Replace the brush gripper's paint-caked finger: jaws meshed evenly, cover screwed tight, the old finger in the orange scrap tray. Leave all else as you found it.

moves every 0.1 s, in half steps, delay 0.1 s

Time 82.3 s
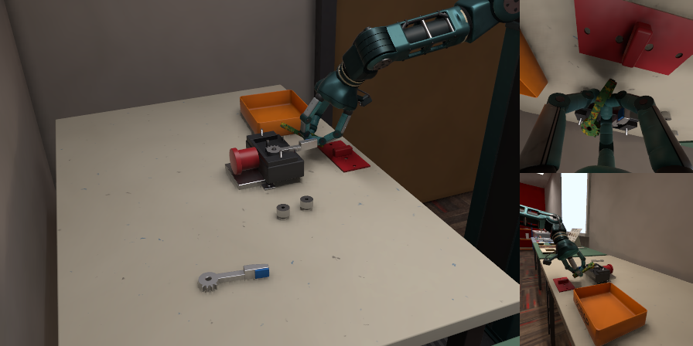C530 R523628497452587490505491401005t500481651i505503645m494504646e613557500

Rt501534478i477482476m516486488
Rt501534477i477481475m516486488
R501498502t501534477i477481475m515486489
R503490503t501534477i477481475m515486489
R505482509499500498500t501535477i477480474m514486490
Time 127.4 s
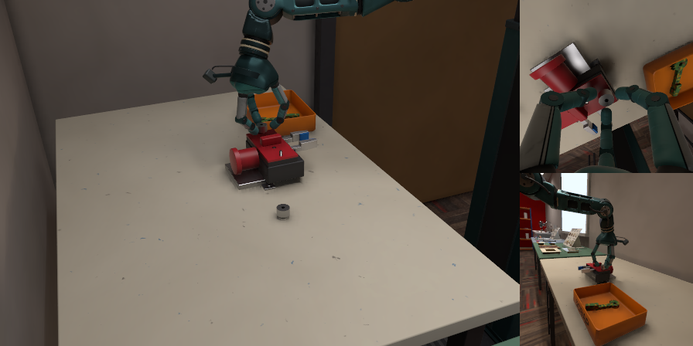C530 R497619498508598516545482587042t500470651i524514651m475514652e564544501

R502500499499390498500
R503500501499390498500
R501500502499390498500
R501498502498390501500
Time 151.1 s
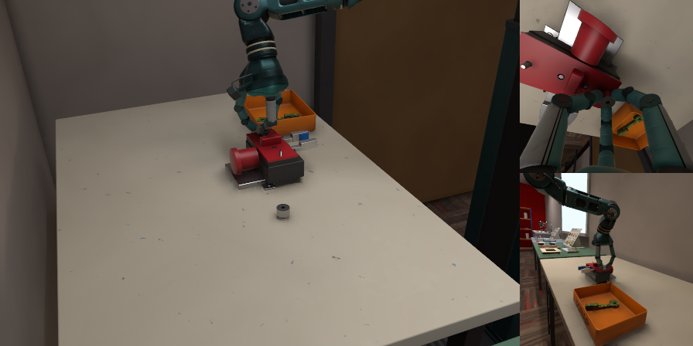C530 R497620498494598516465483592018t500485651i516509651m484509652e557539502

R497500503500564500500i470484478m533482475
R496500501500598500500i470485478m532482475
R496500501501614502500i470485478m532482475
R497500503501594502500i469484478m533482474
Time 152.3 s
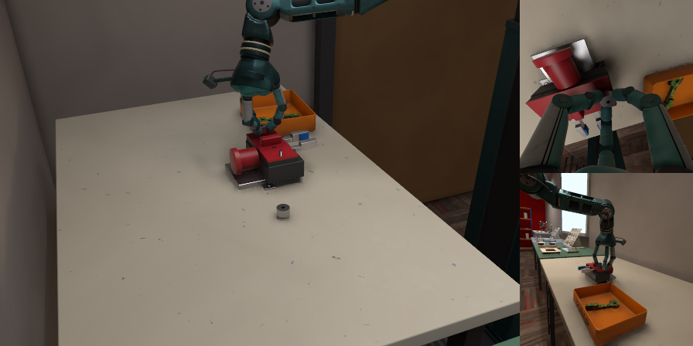C530 R496620498508599515546483587018t500485651i516509651m484509652e564544501

R500500506502598499500t500519489i468486477m534483474
R503500507502612499500i468486478m533483475
R501500504501594502500t500519489i469487478m533484475
R501502504501550502500t500521488i468486477m534483473
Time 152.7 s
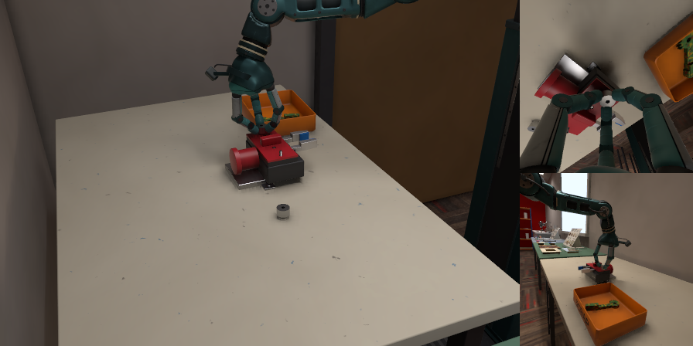C530 R496619498516599507590483540018t500485651i516509651m484509652e567546500

Ri467486476m536482472
Rt500521488i466485475m538481470
Rt500522487i465485474m538481468
R504502499501510497500i465485474m538481468
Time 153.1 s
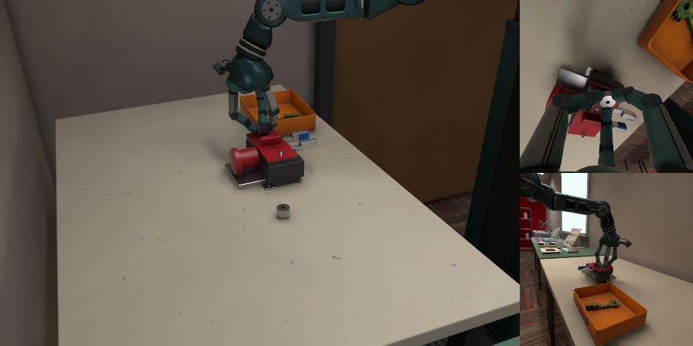C530 R495619499516599505595484528018t500485650i516509651m484509652e568547500

R504502500501526497500i465485474m537482469
R504500500499530498500i465485474m538482468
R503500501500518500500t500523486i464484472m539481467
R503502501502508499500t500525485i463483470m539481465
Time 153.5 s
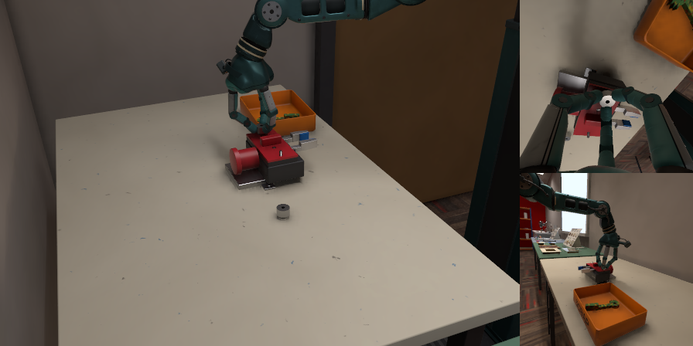C530 R496619498517599502598483514018t500485651i516509651m485509651e568547499

Rt500526484i462483469m540480464
Ri462483468m540480463
Rt500515492i476489485m526488483
Rt500501499i497499499m503499499
R502500499t500499500i501500500m499500500
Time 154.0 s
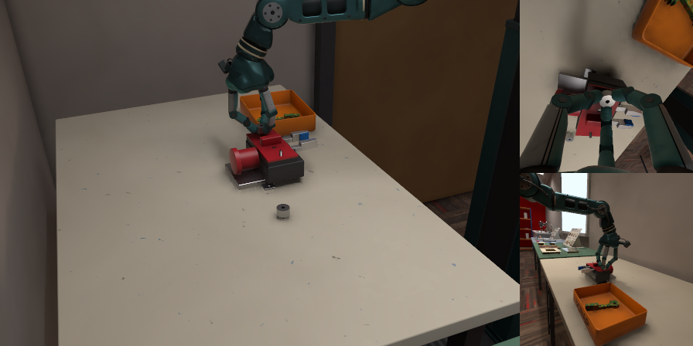C530 R496619499517599502598483513019t500483651i516509651m484509652e568547499

Rt500499500i501501500m499501500
Rt500499500i501501500m499501500
Rt500498500i501501500m498501500
R500498500498498501500t500491500i507504500m492505500
R500490500496498500500t500489500i509505500
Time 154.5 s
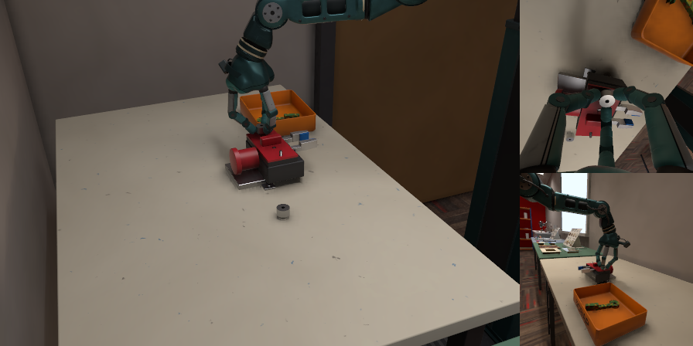C530 R496620498517598502598483512025t500480651i519511651m482510652e568547499

R500482500496492500500t500491501i506504501
R497476497500484500500t500496501
R496476491504466500500m499501501
R493478481504442500500
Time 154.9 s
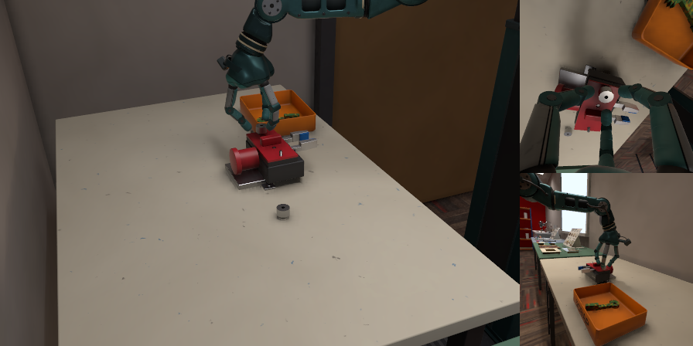C530 R496615498517599504595483526043t500470652i526515652m475515652e568547499

R493482477502418499500
R492488473500402500500
R490492474498392501500
R490494474497388499500
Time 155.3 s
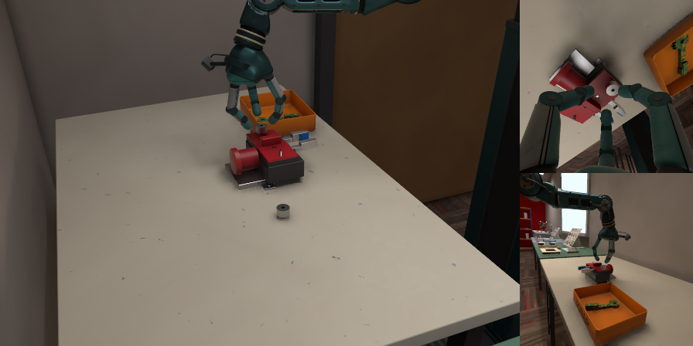C530 R494612493511598514566482573043t500470652i526515652m474515653e564545499

R489492472499386498500
R491492471500388500500
R491494471500388500500
R493494471500388500500
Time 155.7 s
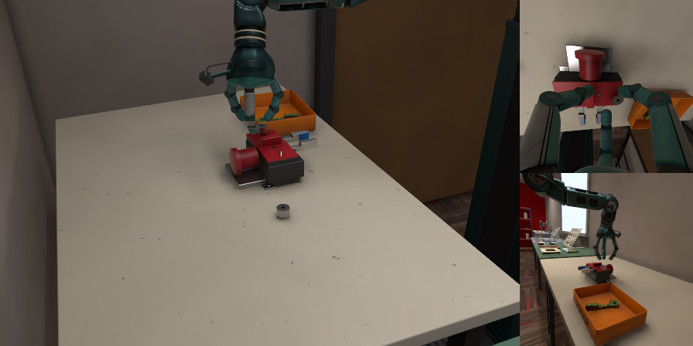C530 R492611487498598518490482598043t500470652i526515652m474515653e556539496

R496494467499388498500
R500496461499388498500
R503498458499390498500
R507498457500390500500
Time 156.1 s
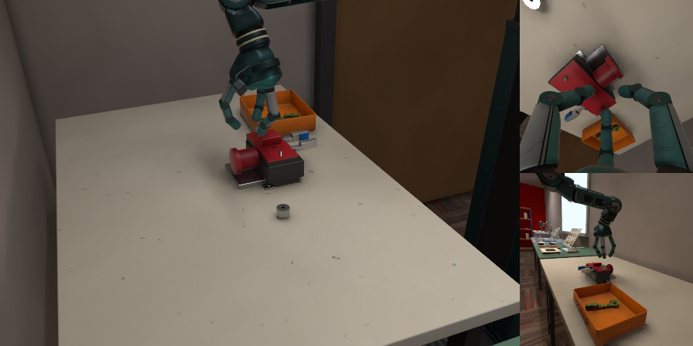C530 R492610480486598511421482559043t500470652i526515652m474515653e548532491

R508498454500388500500
R510500453500388500500
R511500455499388498500
R513500455499388498500
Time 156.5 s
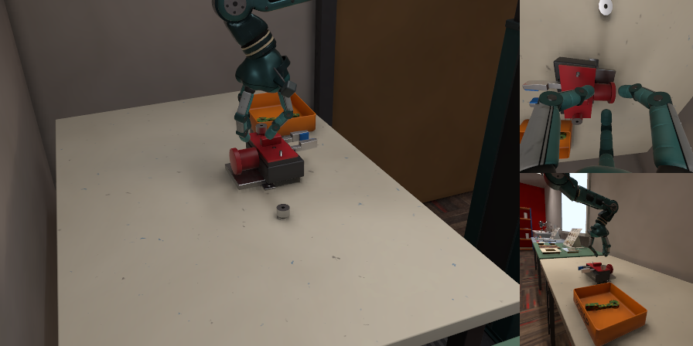C530 R493610470482598497403482483043t500470652i526515652m474515653e547529483

R513500455500388500500
R515500454501388502500
R516500451502388499500
R519500448504388499500
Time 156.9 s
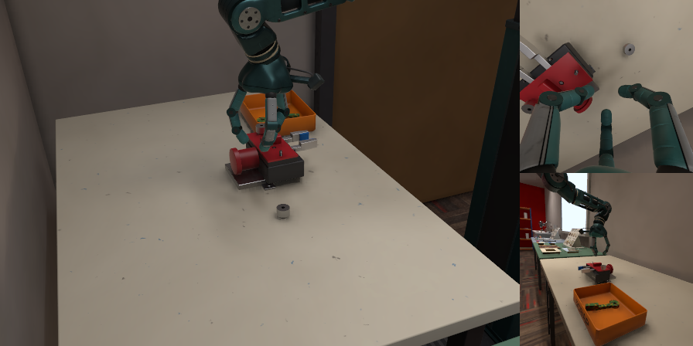C530 R496610460490598485447482417043t500470652i526515652m474515653e552532476

R523502442504388500500
R528504438506388500500
R529510440509390501500
R526522450510390505500
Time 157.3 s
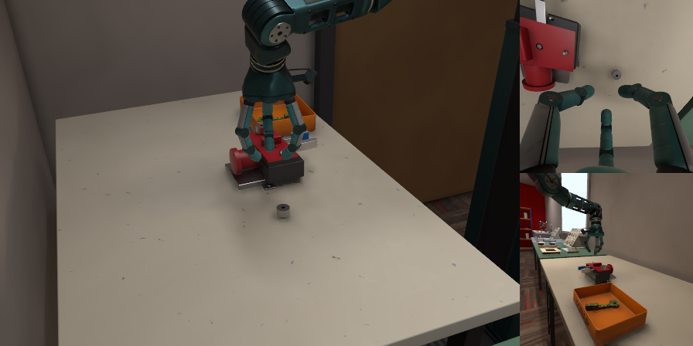C530 R502611448504599487525486404043t500470652i526515652m474515653e561536470

R519538465509390507500
R511550483507390508500
R504556494504394509500
R502554499502406510500
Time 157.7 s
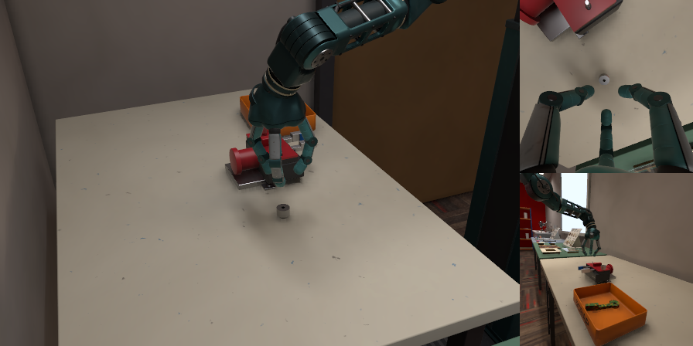C530 R505619442506600498588494452043t500470652i526515652m474515653e570543472

R501544502499426509500
R500530500498450507500
R500516500498472505500
R500508500499488503500
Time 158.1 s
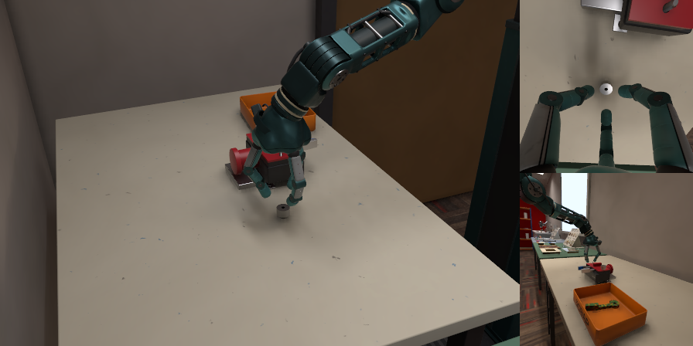C530 R505627442500600501600500499043t500470652i526515652m474515653e574546476

hold
hold
hold
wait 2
R501502502
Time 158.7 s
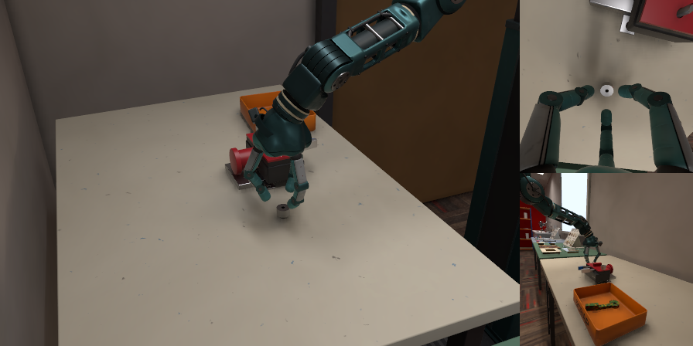C530 R505628442500600500600500502043t500470652i526515652m474515653e574546476

hold
hold
hold
R500508500t500501500i498499500m503498499
R499518503t500506498i492495497m509495496
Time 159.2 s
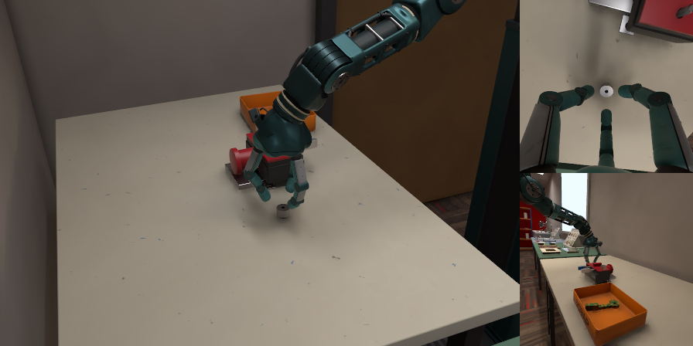C530 R505628442500600500600500501043t500470652i526515652m475515653e574546476

R499528503t500503499i497498499m504498498
R498534501t500500501i501501501m498501501
R498530501m495503502
R500520500t500498501
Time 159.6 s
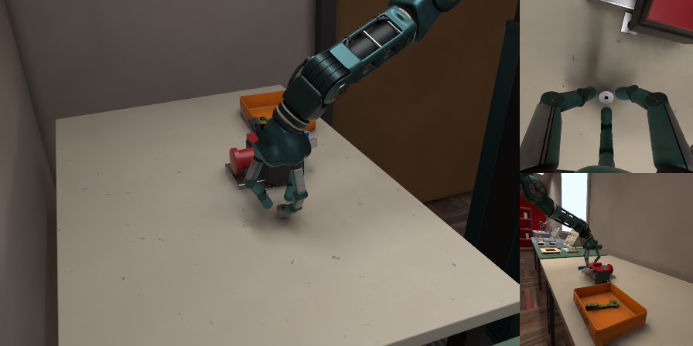C530 R505634442500600500600500501037t500472652i523513652m478513651e570544474

hold
hold
hold
Rt500506500i495497500m504497500
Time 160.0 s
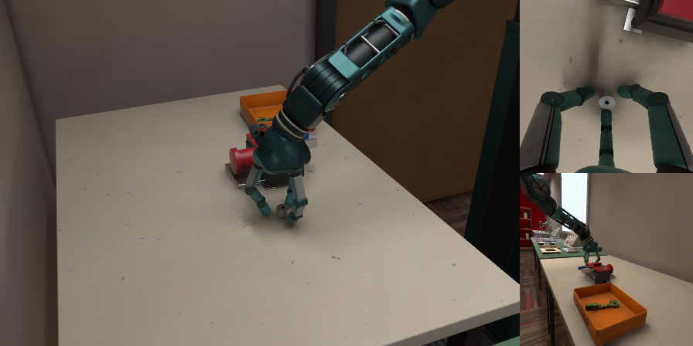C530 R505636442500600500600500501041t500471653i524514653m475514652e569543473

Rt500511500m509495500
Rt500505500i495497500
Rt500505500i495497500m504498500
Ri498499499
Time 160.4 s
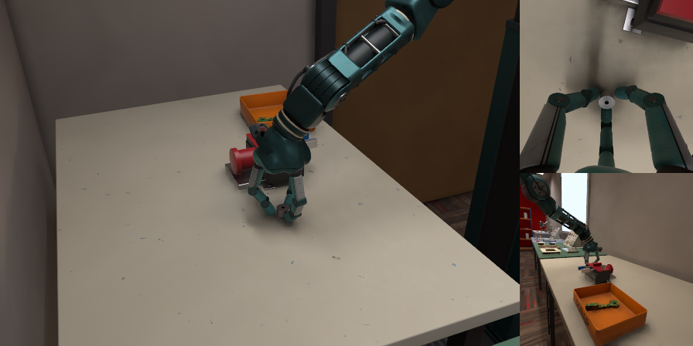C530 R505636442500600500600500501026t500479653i520511653m483510652e569543473

R500498500500498500500t500512495i487492493m512493493
R500492500t500522489i475485484m525485484
R500480500500500500500t500522488i474485483m526485482
R498452501500502500500t500523487i473484481m527484481
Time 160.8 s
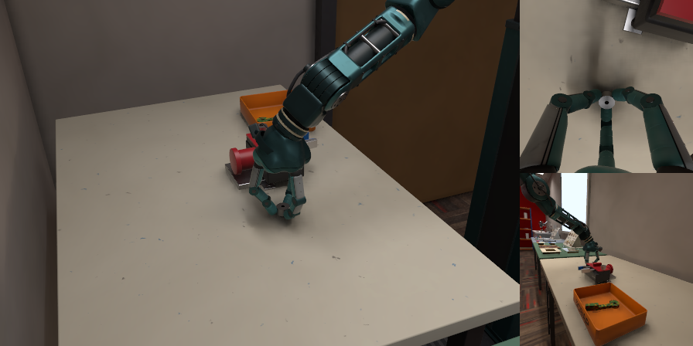C530 R505635442500600500600500502019t500483652i516509651m485509651e571544474

R501426502
R503412507499502498500t500523486i472484480m528484480
R503412518499502498500t500524486i471483479m529483479
R501436542500504500500i472484480m528484480
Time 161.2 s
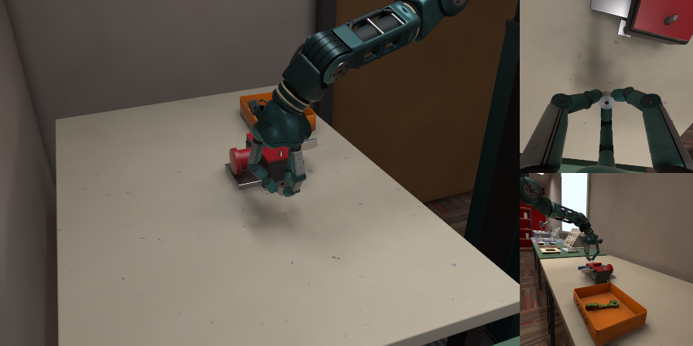C530 R505619443500600500600500501018t500484651i516509651m485509651e578549479

R501464570
R502488589
R501500598501502497500
R503506591
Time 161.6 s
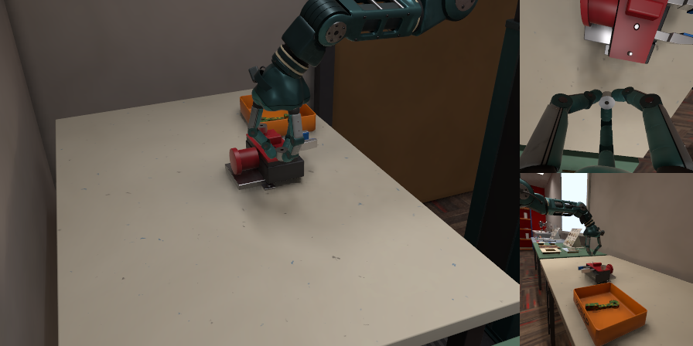C530 R505613459500600500600500499018t500484651i515509651m485509651e583552488

R502508574500502500500
R501508547
R500508522
hold
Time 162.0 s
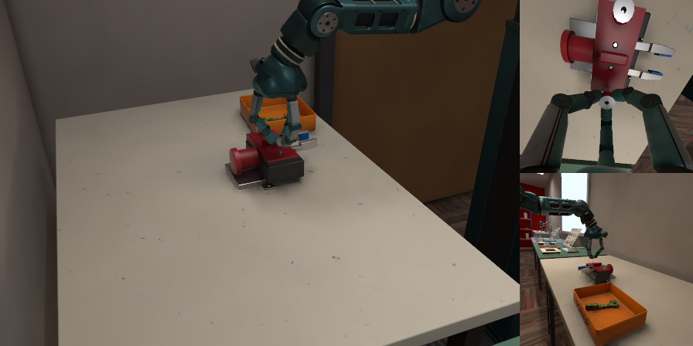C530 R506614472500600499600500498018t500484651i515509651m485509651e586554492

R501502502
hold
hold
R499502498
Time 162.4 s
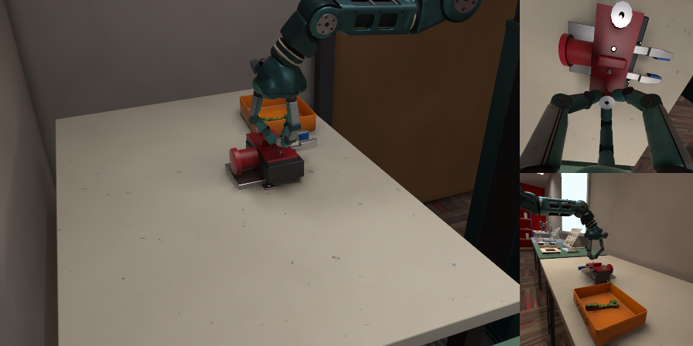C530 R506615473500600500600500498018t500484651i515509651m485509651e586554492

R499508498
R499512498
R500514500
R500516500
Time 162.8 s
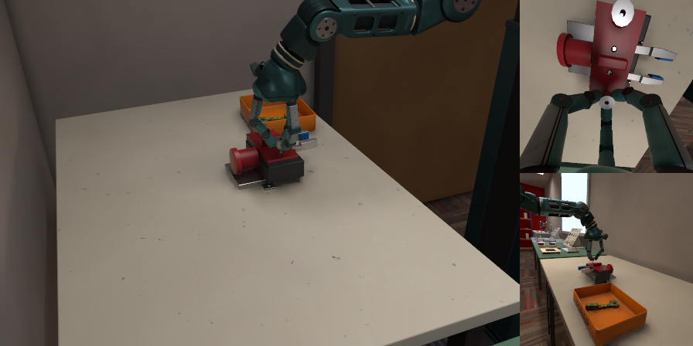C530 R506617472500600500600500498018t500484651i515509651m485509651e586553492

R500516500
R500512500
R500508500500508500500
R503504501500540500500
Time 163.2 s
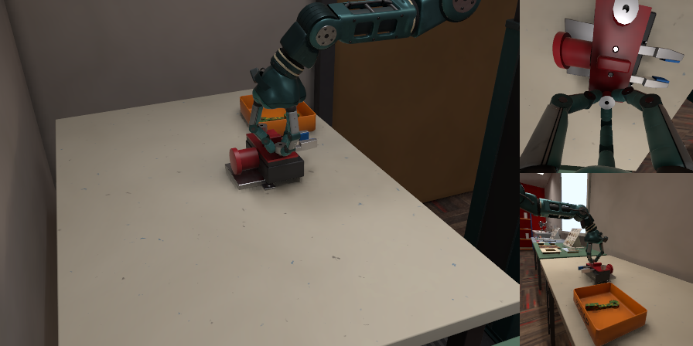C530 R505620472500600500600500496018t500484651i515509651m485509651e585553492

R503502501500576500500
R501502502498598494500
R501502502496606489500
R501500502491610488500
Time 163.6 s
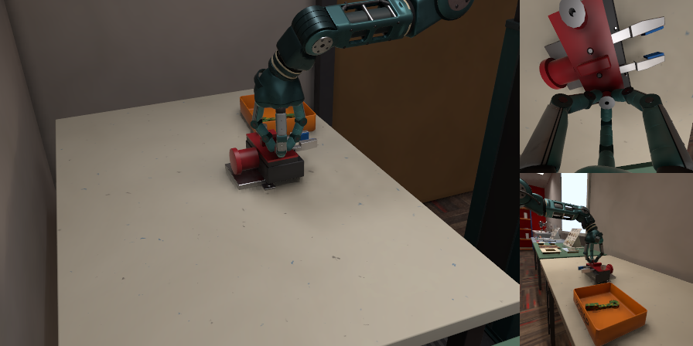C530 R505620472503600497577496437018t500484651i515509651m485509651e578550487

R501500502488612490500
R501500504486612492500
R503500501485612495500i471483479m530483478
R503500501489612498500t500524486
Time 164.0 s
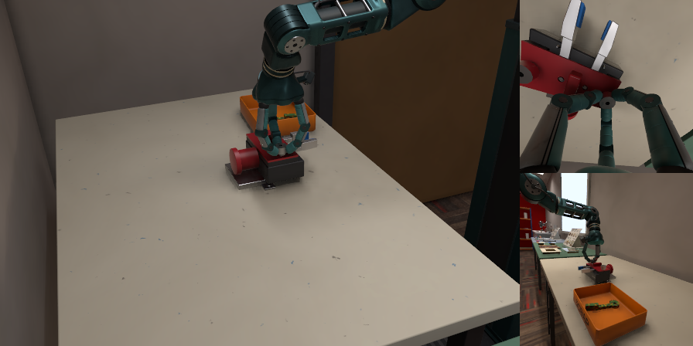C530 R505620473500599485506485401018t500484651i516509651m485509651e567545485

R502500499494612500500i470483478m531483477
R501500497497610499500i470483478m531483477
R501500497497610499500m531483477
R500500496498610501500
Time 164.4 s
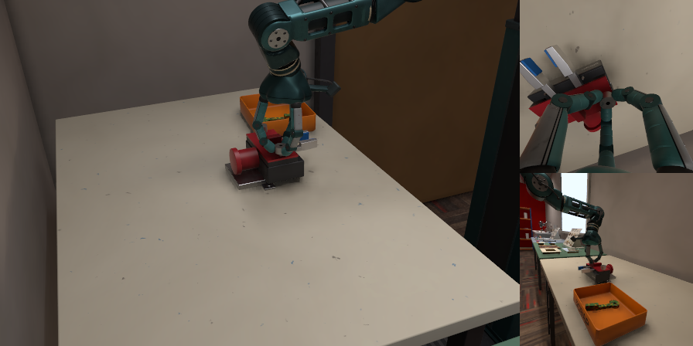C530 R506620473488599488432483428018t500485651i516509651m485509651e562542485

R499500496498612501500
R499498496498612501500
R497498497498610501500
R497500497498612501500
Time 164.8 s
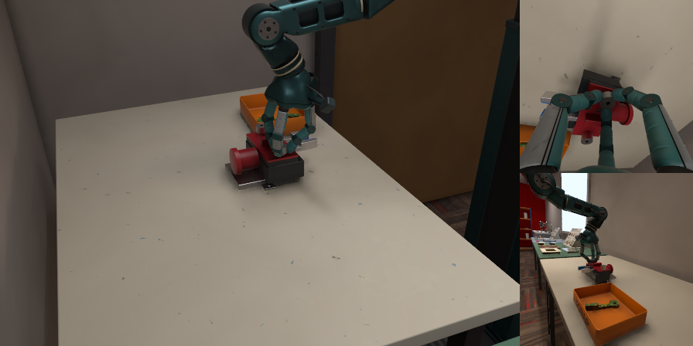C530 R506620472483599500401483500018t500485651i516509651m485509651e560541487

R495498498499612503500
R496498500499612503500
R496498500501612502500t500523487i469484478m531483477
R494498500501612502500i469484478m531484477
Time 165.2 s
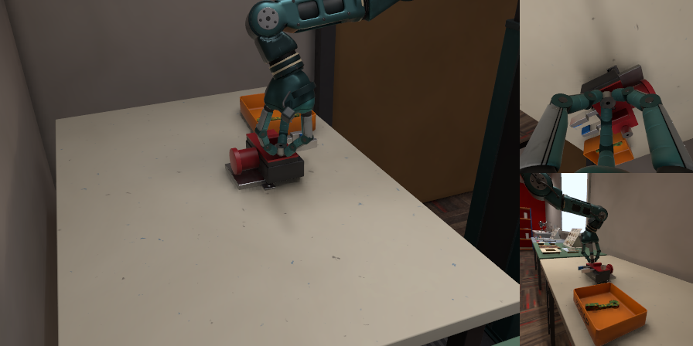C530 R506620472489599513432483572018t500485651i516509651m485509651e563543490

R494498502501612502500t500522487i469484478m531484477
R495498504501612504500i470484478m531484477
R495498504501612504500i470484478m531484477
R497498503501612504500i469484478m531484477
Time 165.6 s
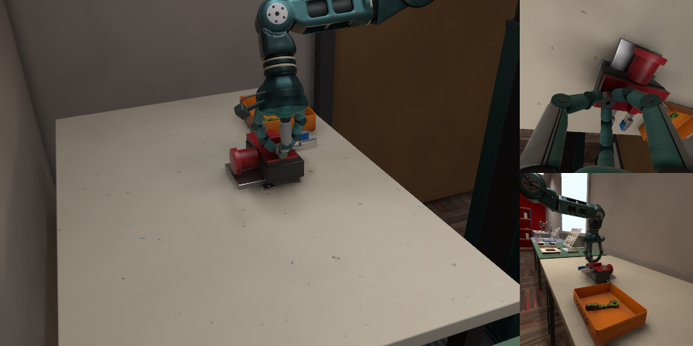C530 R506620472502598517506483598018t500485651i516509651m485509651e569547491

R498498505501612502500i469484477m532484476
R498498505503612501500i469484477m532484476
R500498506503610501500i468484477m532484476
R500498504503578503500t500523487i468484477m532484476
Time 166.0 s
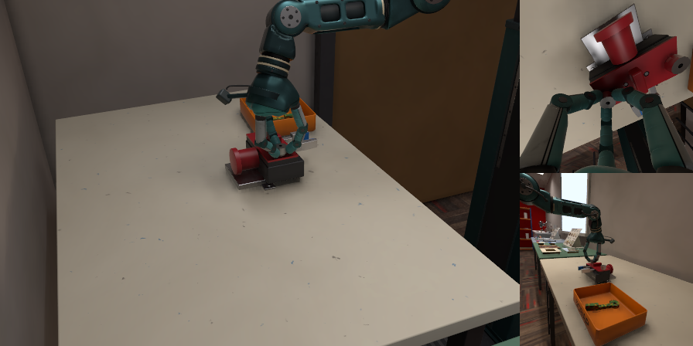C530 R505620472514598510576483563018t500485651i516509651m485509651e574549491

R501498504503534503500i468484477m532484476
R501498504503508501500i468484477m532484476
Ri468484477m532484476
Rt500520489i471486480m529485479
